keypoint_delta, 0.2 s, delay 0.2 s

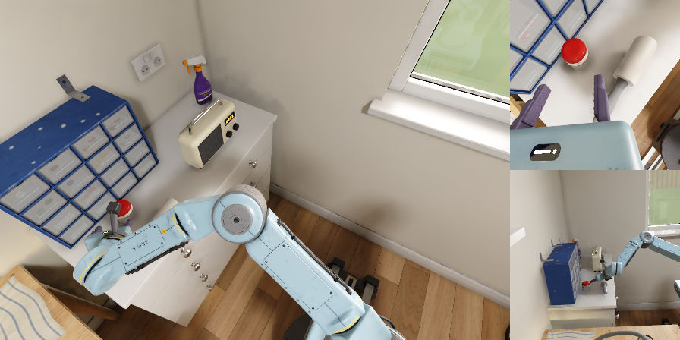R -374 670 306, -20 57 80, 97 -1 25, 72. Base. Camera 1607, -1 81 59, 100 2 0

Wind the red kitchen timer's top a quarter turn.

R551466478471502469460503502 B500500500
